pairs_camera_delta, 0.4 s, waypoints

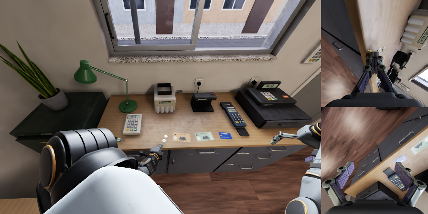R 560 195 484, 0 70 71, -73 -48 48, 106. L 4 265 754, 29 -11 95, -2 -99 -11, 0. Camera 743, 0 -70 -71

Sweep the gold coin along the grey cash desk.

R: position x=+0 y=+0 z=+0 rotation rx=+0.0 ry=+0.1 rz=+0.0 | L: position x=-1 y=-1 z=-6 rotation rx=-0.9 ry=-0.2 rz=+0.0
